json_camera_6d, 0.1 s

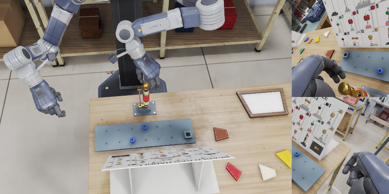R -311 39 1050, 32 42 85, 35 78 -52, 28, tips 16 17 107, 16 76 108, 6 44 74, -10 40 66, -22 39 59. L 4 -52 1122, -1 55 84, -78 -53 34, 35, tips 14 -22 124, 24 -72 125, 6 -72 125, -10 -40 66, -21 -39 59. Base. Camera 1101, 0 -55 -83
{"right": {"position": [-0.311, 0.039, 1.050], "rotation": [0.880, -0.463, -0.106, 0.348, 0.781, -0.518], "gripper": 0.028, "thumb": [0.016, 0.017, 0.107], "index": [0.016, 0.076, 0.108], "middle": [0.006, 0.044, 0.074], "ring": [-0.010, 0.040, 0.066], "little": [-0.022, 0.039, 0.059]}, "left": {"position": [0.004, -0.052, 1.122], "rotation": [-0.632, 0.646, -0.428, -0.775, -0.532, 0.341], "gripper": 0.035, "thumb": [0.014, -0.022, 0.124], "index": [0.024, -0.072, 0.125], "middle": [0.006, -0.072, 0.125], "ring": [-0.010, -0.040, 0.066], "little": [-0.021, -0.039, 0.059]}, "base": [0.000, 0.000, 0.000]}

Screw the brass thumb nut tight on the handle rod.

{"right": {"position": [-0.312, 0.039, 1.050], "rotation": [0.880, -0.463, -0.106, 0.349, 0.781, -0.518], "gripper": 0.028, "thumb": [0.016, 0.017, 0.107], "index": [0.016, 0.077, 0.107], "middle": [0.006, 0.044, 0.074], "ring": [-0.010, 0.040, 0.066], "little": [-0.022, 0.039, 0.059]}, "left": {"position": [0.003, -0.051, 1.121], "rotation": [-0.312, 0.796, -0.518, -0.950, -0.262, 0.169], "gripper": 0.035, "thumb": [0.015, -0.022, 0.124], "index": [0.024, -0.072, 0.125], "middle": [0.006, -0.072, 0.125], "ring": [-0.010, -0.040, 0.066], "little": [-0.021, -0.039, 0.059]}, "base": [0.000, 0.000, 0.000]}
